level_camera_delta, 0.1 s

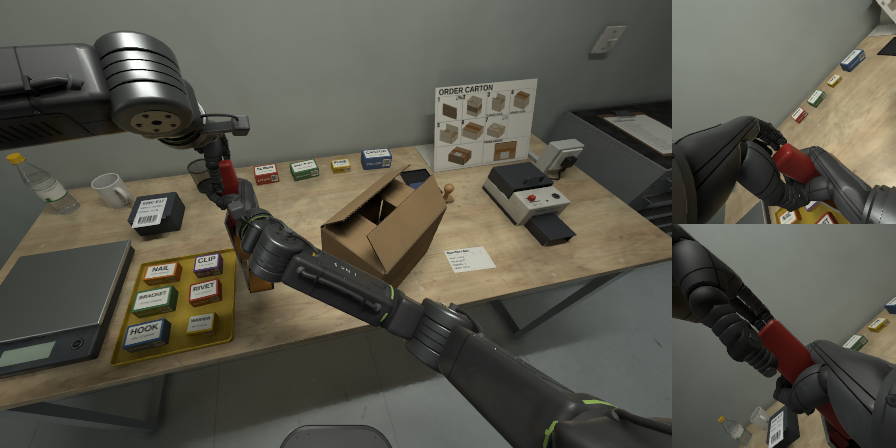R -236 332 375, -97 4 26, 26 0 97, 0, tips 17 42 93, 17 33 75, 4 26 69, -7 21 67, -17 32 84. L -194 280 364, -4 100 1, 18 1 -98, 62, tips 13 -2 104, 18 -76 105, 3 -77 105, -11 -76 102, -24 -86 87. Base. Head 0 49. Camera 1536, 0 75 66, 100 0 0

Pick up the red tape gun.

R500499500500500499500t501515491i499495494m501498495r500497492l501499499 L500494500500500498499t500500500i500500500m500501500r500501500l500504502 B500500500 E500500
